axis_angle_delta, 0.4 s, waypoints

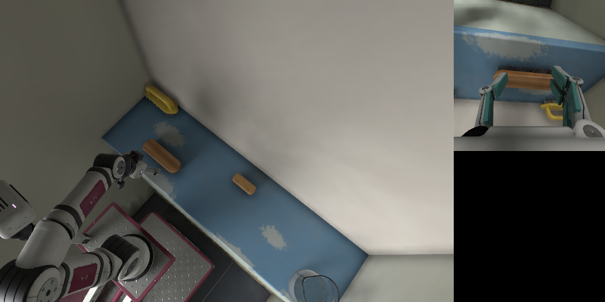R 529 150 82, 36 4 -93, -12 99 0, 80. Camera 461 -261 1151, 26 20 -95, 64 -77 1

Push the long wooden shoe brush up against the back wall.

position: 0.9 0.2 -4.9; rotation: 0.25 0.13 -0.96 0.1
